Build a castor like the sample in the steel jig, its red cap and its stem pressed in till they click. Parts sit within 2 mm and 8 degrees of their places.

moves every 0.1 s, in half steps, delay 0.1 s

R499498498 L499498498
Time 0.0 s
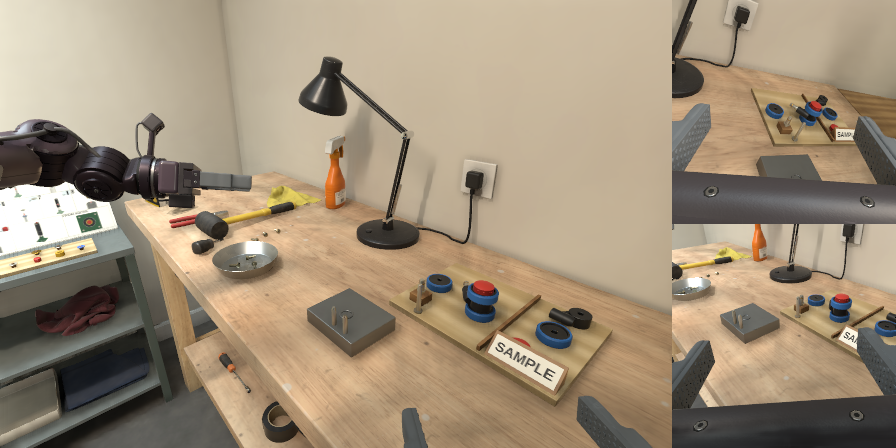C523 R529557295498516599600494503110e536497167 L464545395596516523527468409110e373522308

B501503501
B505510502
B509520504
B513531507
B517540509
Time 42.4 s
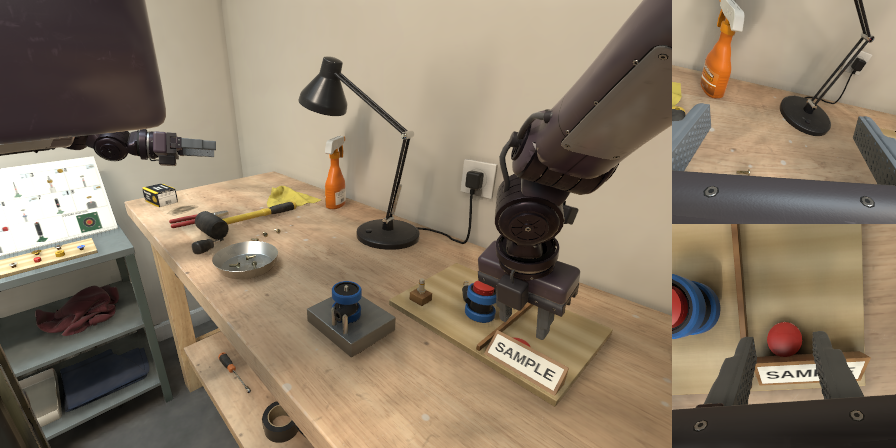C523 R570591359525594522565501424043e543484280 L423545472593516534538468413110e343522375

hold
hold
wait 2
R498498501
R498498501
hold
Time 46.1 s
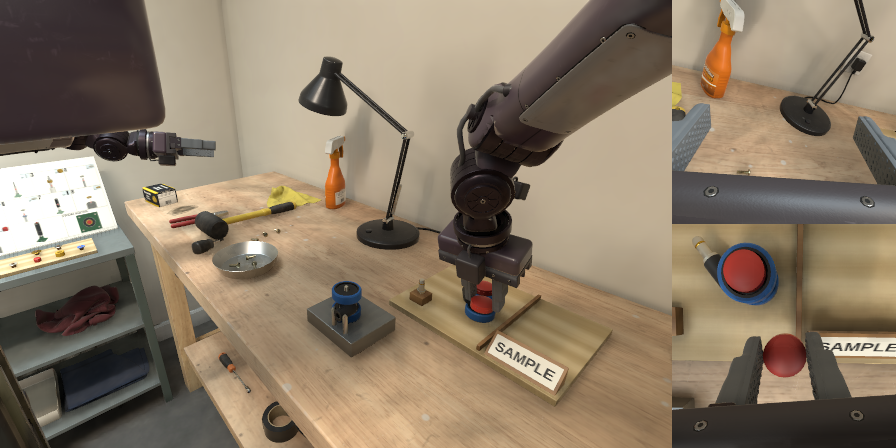C523 R554583367524594525572500431032e544483282 L423545472593516534537468413110e343522374

R404480522500484500500
R404484522500484500500
R402486522498484501500e509510543
R402488522498486501500
R404490522500486500500
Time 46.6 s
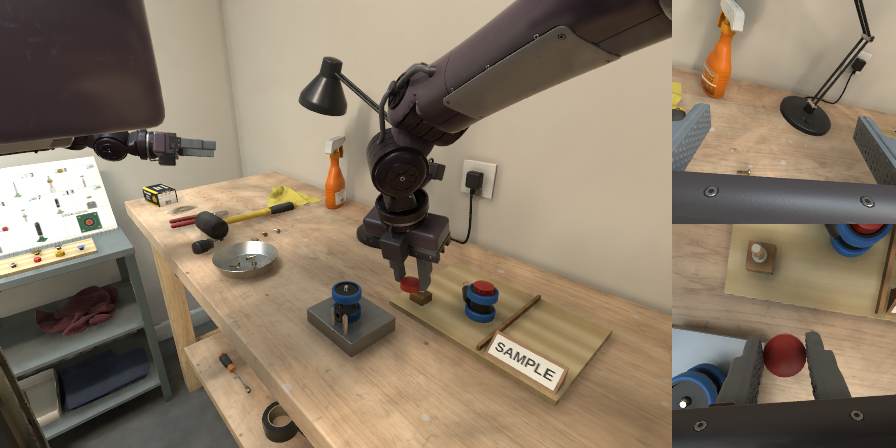C523 R530579372520594527581500441032e545486289 L423545472593516534538468413110e343522375

R405496520500488500500
R415500516500490500500
R436506513500492500500
R460512507
R482508501501498502500
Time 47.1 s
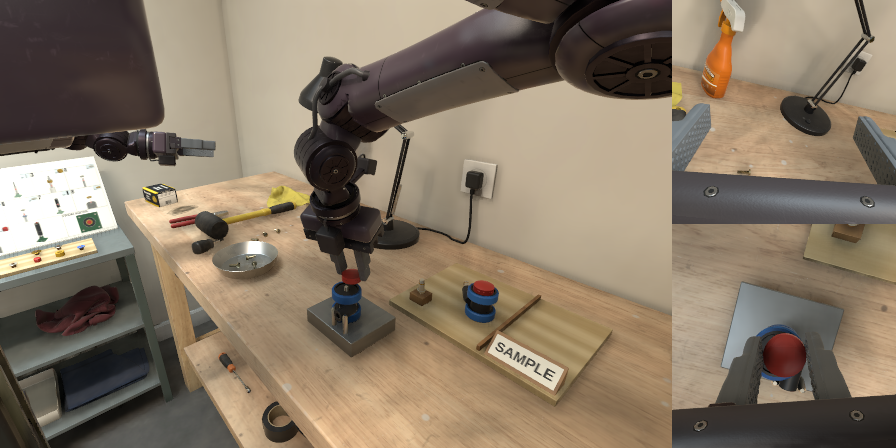C523 R506579378517594529587500450032e545492304 L423545472593516534537468413110e343522375

hold
hold
hold
hold
hold
R499508498
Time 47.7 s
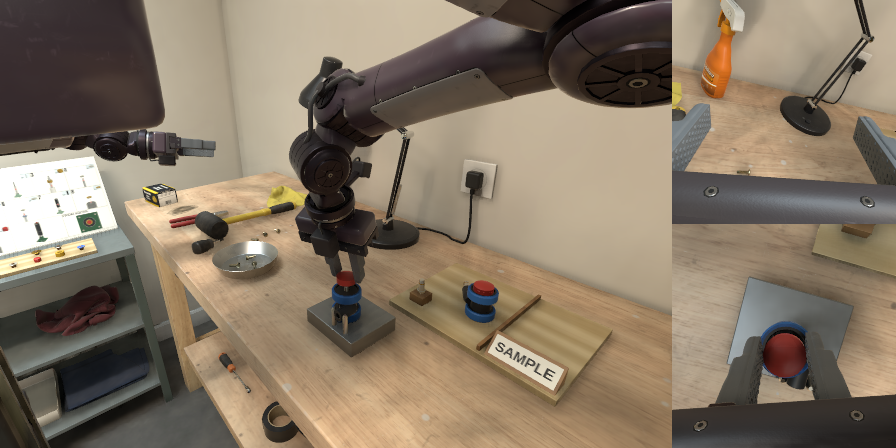C523 R505580378516594530587500451032e544493305 L423545472593516534537468413110e343522374

R498516497
R498518497
R501516497
R501516497
R501514497
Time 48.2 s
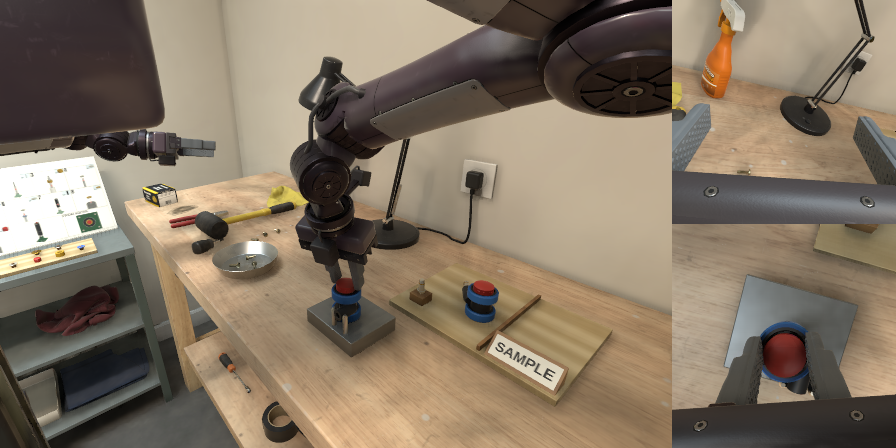C523 R504583378516594529587500451032e544495304 L423545472593516534537468413110e343522375

R500514496
hold
R501506497
R501500497
hold
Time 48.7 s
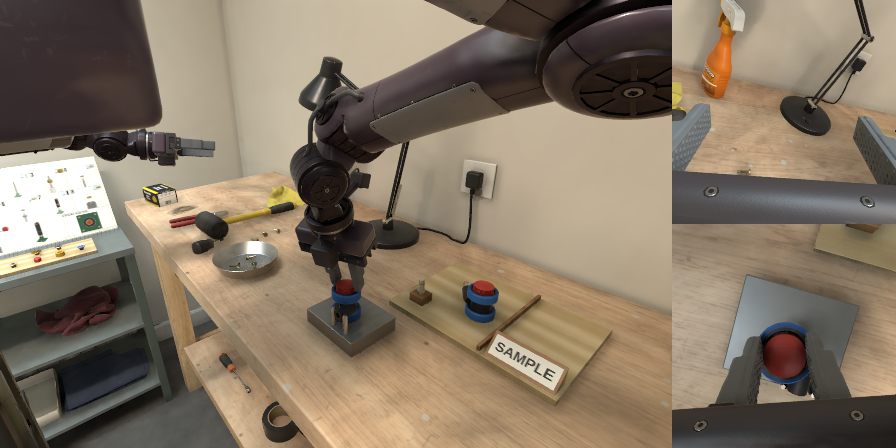C523 R504584378517594530587500451032e544495304 L423545472593516534537468413110e343522375

hold
hold
R500500496499500498515
R500500496499500498513
hold
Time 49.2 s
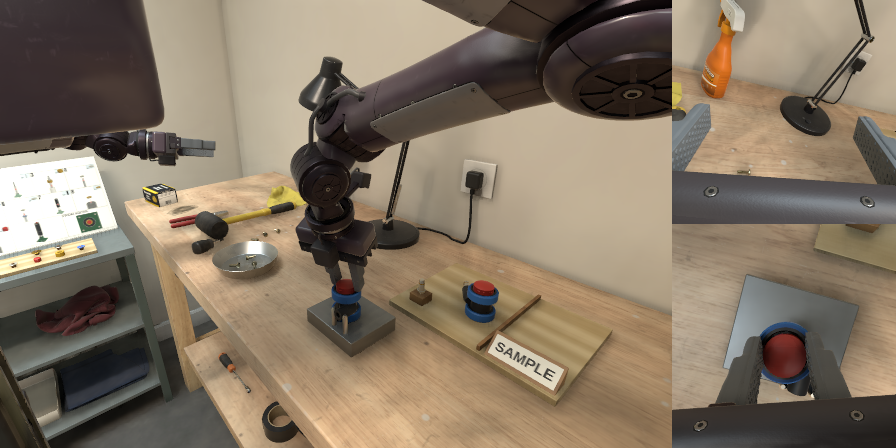C523 R504584378517594529587500451032e544495305 L423545472593516534537468413110e343522375

hold
hold
hold
hold
hold
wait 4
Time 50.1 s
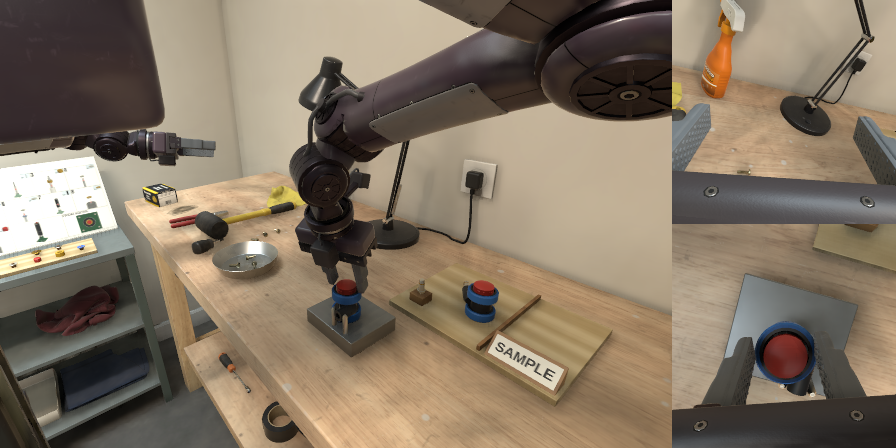C523 R504584378517594529587499451045e544495305 L423545472593516534537468413110e343522375

R501484497501504502500
R503472498505514504500
R515474503509536511500e504490491
R527482507513558518500e501494486
R534488511515574522500
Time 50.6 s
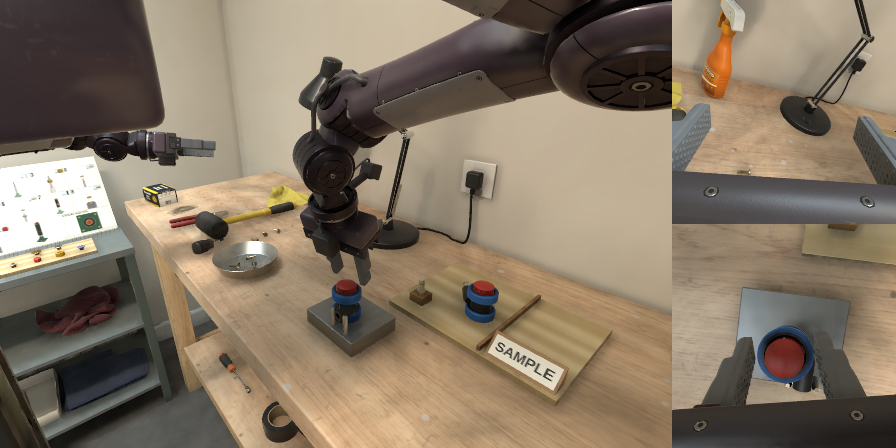C523 R506580379517594530579505439045e544494303 L423545472593516534537468413110e343522375

R534492508517582525491
R532496507517584525500
R532496507517584525500
R528496509519582526500
R528498509519584526500
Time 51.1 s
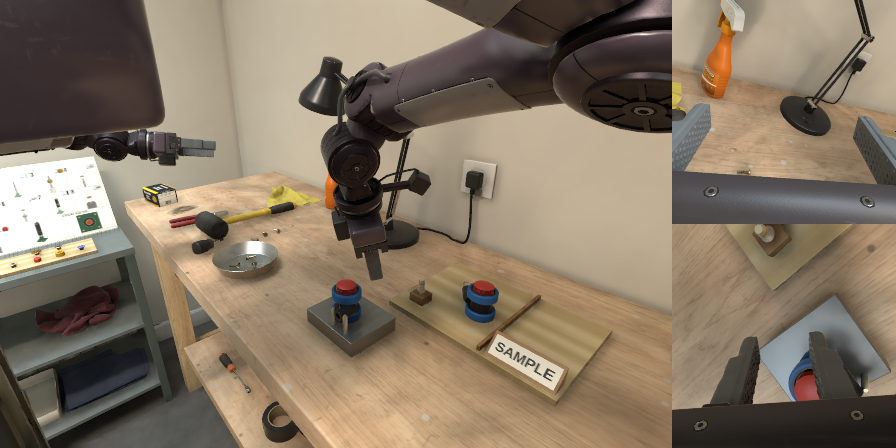C523 R515578382519593531512529405037e543496298 L423545472593516534537468413110e343522375

R530500508518584527500e495510491
R527500507519582526500e496506493
R527500507519582526500
R528498509520584528500
R528500509520584528500
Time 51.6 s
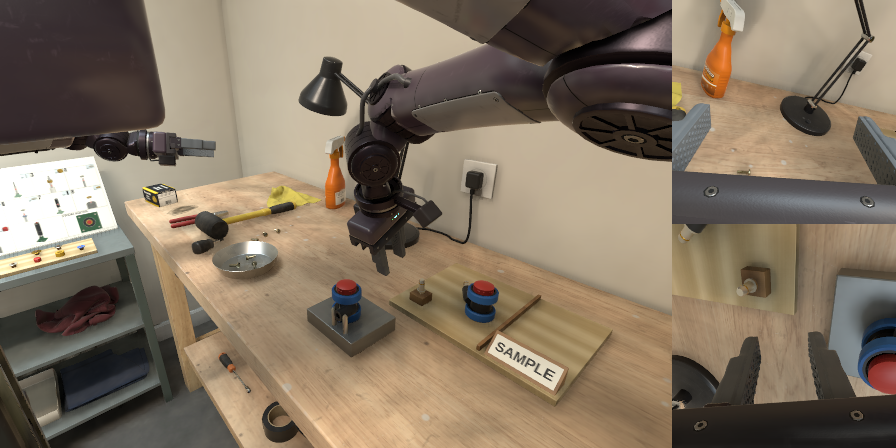C523 R524578385520593532428536440036e541499295 L423545472593516534537468413110e343522375

R528502509520582528500
R529502511520582528500
R531504510520582528500
R533506509519580526500e494512497
R531508510518574524500e493512500
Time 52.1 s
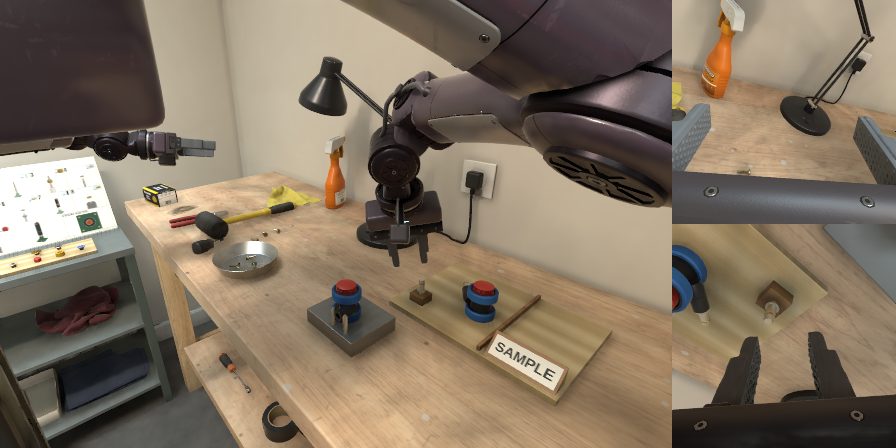C523 R532579388521592533403516518036e539504293 L423545472593516534537468413110e343522374

R524510509515558519500e493514500
R516512507512538514500
R508506502507520508500
hold
hold
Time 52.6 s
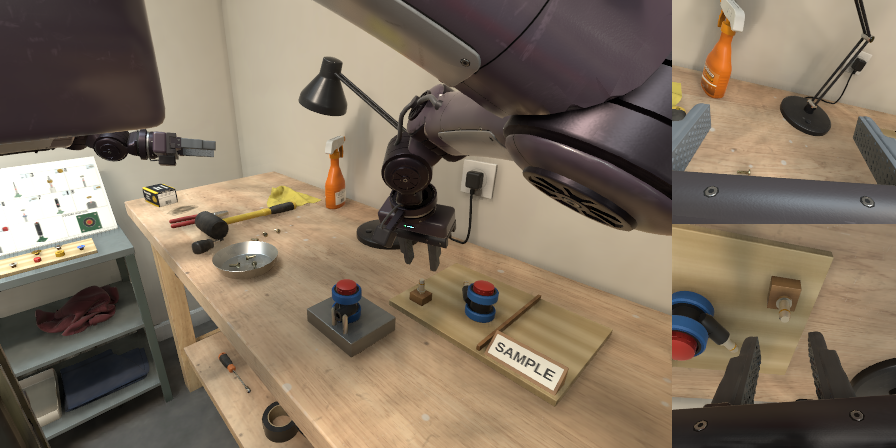C523 R538581391522591534417500555036e537507292 L423545472593516534537468413110e343522375

R500508500508498493500
R499518503516498488500
R499522503525500483500
R502522503530500480500
R504522502530500480500
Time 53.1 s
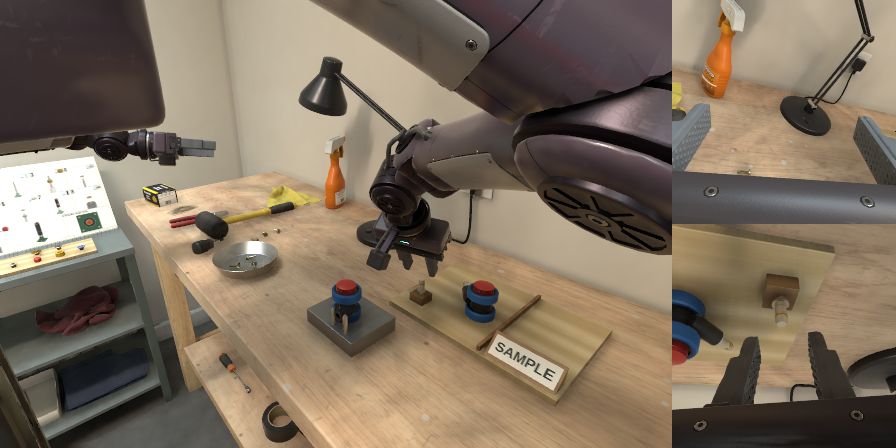C523 R538585392530583546417500555036e536507286 L423545472593516534537468413110e343522374

R505522504527500482500
R506526506519500485500
R506530506
R505526504
R501514502502500499464
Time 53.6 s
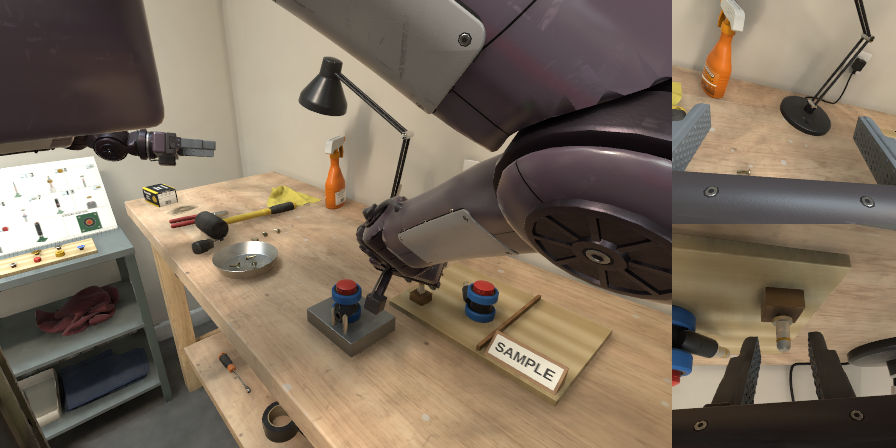C523 R539593394539571559417501555036e533510284 L423545472593516534538468413110e343522375

R499506498
hold
hold
hold
hold
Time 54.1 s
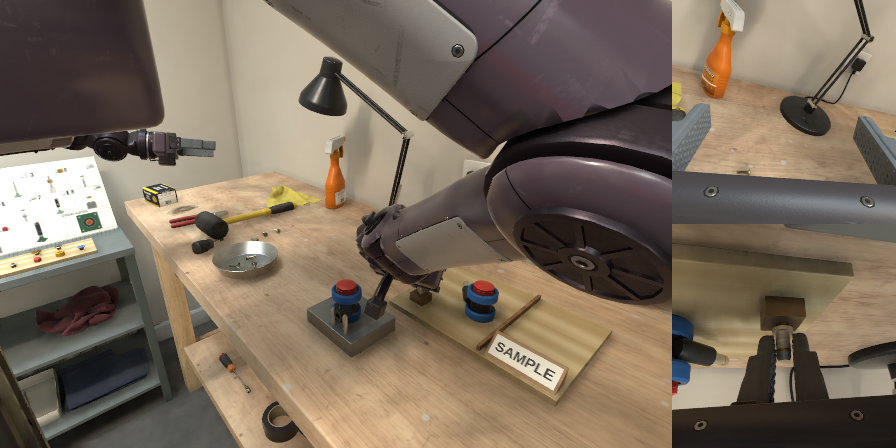C523 R539594394539570559417500555010e532511284 L423545472593516534537468413110e343522375

hold
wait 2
Re490510494
Re475524484
R499500498e465534479
Re460536479
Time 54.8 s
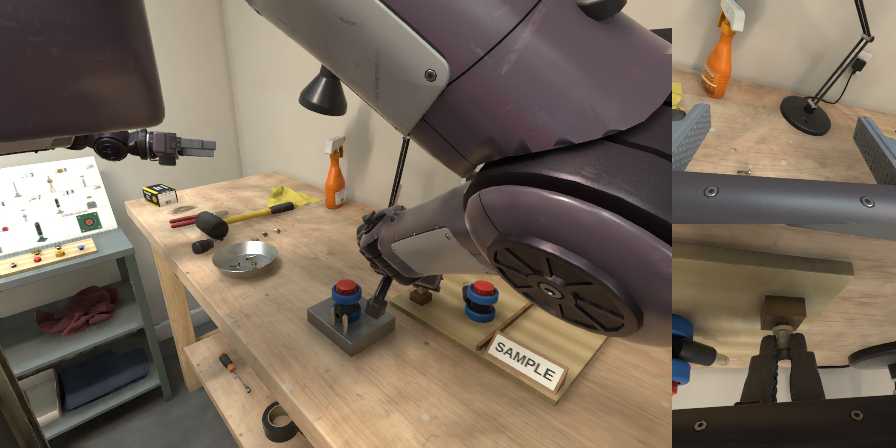C523 R539594394539570559417500555009e530513283 L423545472593516534537468413110e343522375

Re457534481
Re454534485
Re453534486
Re447536489
Re444536491
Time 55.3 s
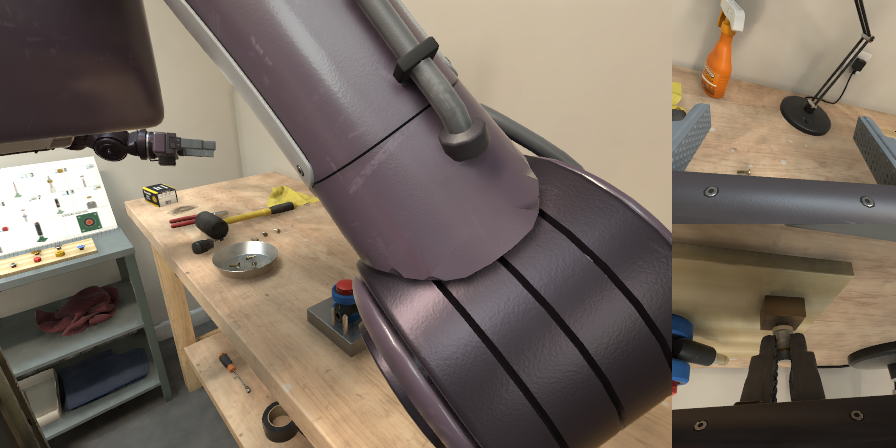C523 R539594394539570559416500555009e518523277 L423545472593516534537468413110e343522375

R499498498e440536495
Re437534499
Re433532504
R500498500500500500500e432532509
Re429530513
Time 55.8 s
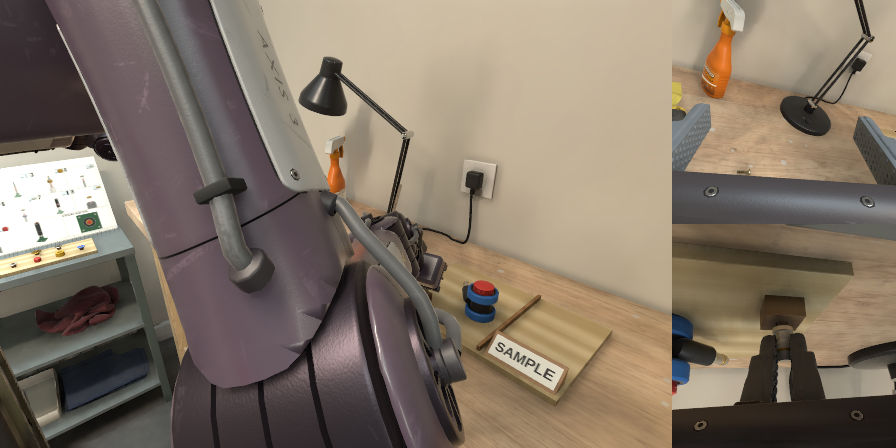C523 R539594394539571559416500555009e501532276 L423545472593516534537468413110e343522375

Re425528518
Re423524523
Re425520529
Re425516534
Re426512540
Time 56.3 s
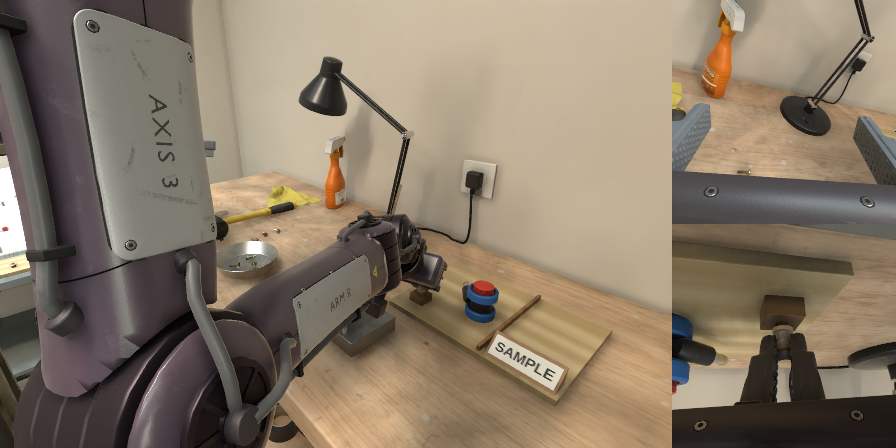C523 R539594394539571559416500555009e480539281 L423545472593516534537468413110e343522375

Re428508543
Re429504550
Re432500555
R501490497e449498543
R501474497e474498519
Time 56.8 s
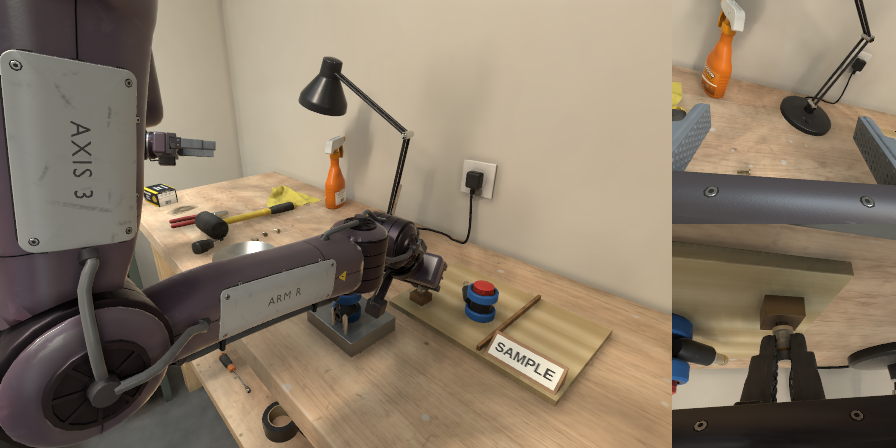C523 R539594394539571559416500555009e460541294 L423545472593516534537468413110e343522375

R498458497498496497500
R497448495493488488500
R487446485484474477500
R470448476474458462500
R457456469466448453500
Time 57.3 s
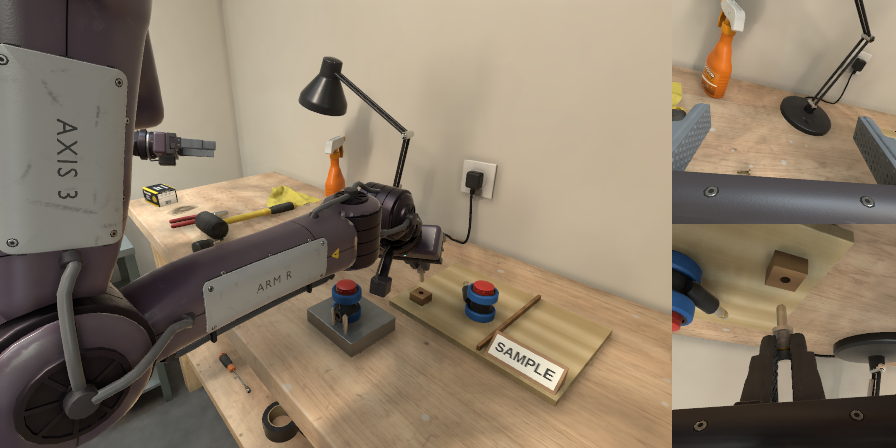C523 R538583393540571558412512545009e458540291 L423545472593516534537468413110e343522375

R451470463462446450500
R450480462461444448500
R454488464462444450500
R455492466461444451500e568470450
R455496466458444450500e564472466
